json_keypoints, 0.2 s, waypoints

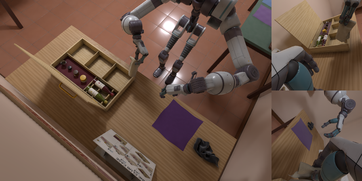R 687 -102 1076, 52 3 -85, 18 97 15, 0, tips 22 44 154, 31 64 155, 5 62 155. L 764 227 1087, -3 -2 -100, -59 81 0, 50, tips 21 -23 153, 30 -93 154, 6 -93 155. Base. Camera 1326 247 2197, -36 -18 -91, -60 80 8
{"right": {"points": [624.2, -105.5, 1178.7, 684.8, -111.3, 1074.9, 688.4, -91.8, 1077.8], "thumb": [21.8, 44.3, 154.3], "index": [30.5, 63.8, 155.3], "middle": [5.1, 61.9, 155.0]}, "left": {"points": [767.7, 228.8, 1207.0, 743.4, 254.8, 1087.1, 784.9, 198.5, 1086.9], "thumb": [21.1, -22.8, 153.1], "index": [29.8, -93.0, 154.5], "middle": [5.7, -93.3, 154.5]}, "base": [0.0, 0.0, 0.000]}

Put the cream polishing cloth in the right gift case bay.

{"right": {"points": [620.1, -127.5, 1181.5, 676.1, -137.7, 1075.4, 682.2, -118.9, 1078.7], "thumb": [22.6, 59.2, 150.0], "index": [29.3, 53.5, 151.4], "middle": [5.6, 57.8, 153.1]}, "left": {"points": [764.6, 238.9, 1199.9, 738.4, 262.2, 1079.9, 783.9, 208.7, 1080.2], "thumb": [21.2, -22.5, 153.1], "index": [29.7, -93.0, 154.4], "middle": [5.7, -93.1, 154.5]}, "base": [-0.1, 0.0, 0.000]}
